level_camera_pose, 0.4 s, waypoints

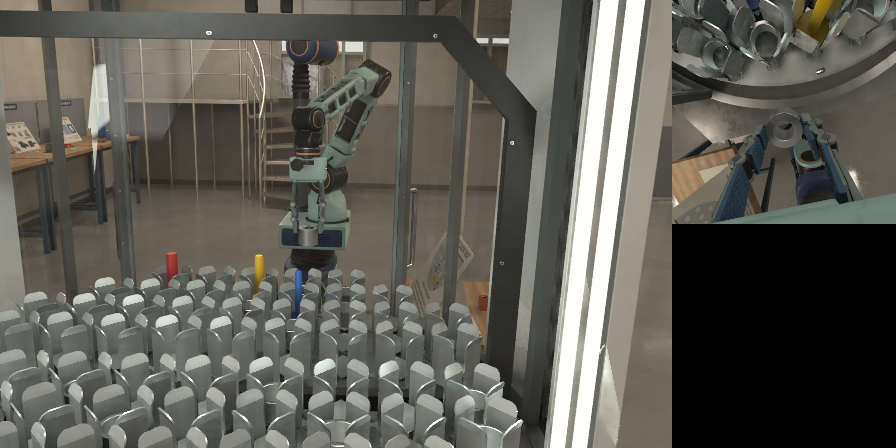R -69 373 1537, 1 100 -7, -100 1 5, 51. Base. Camera 779, 0 23 97, 100 -2 0
R483593634501600493400501505051 B500500500

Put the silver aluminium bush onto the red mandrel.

R446589624499600492400500505042
